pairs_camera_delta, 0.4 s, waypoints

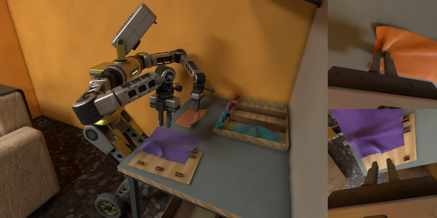R 5 61 819, 0 90 44, 88 20 -43, 22. L 214 0 1294, 1 90 44, -48 39 -79, 11. Base. Camera 1321, -1 -90 -44

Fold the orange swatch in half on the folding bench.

R: position x=+0 y=+0 z=+0 | L: position x=+0 y=+2 z=+1 rotation rx=-0.1 ry=+0.0 rz=-0.1 grip=-5 | base forward=+0 left=+0 turn_left=+0.0
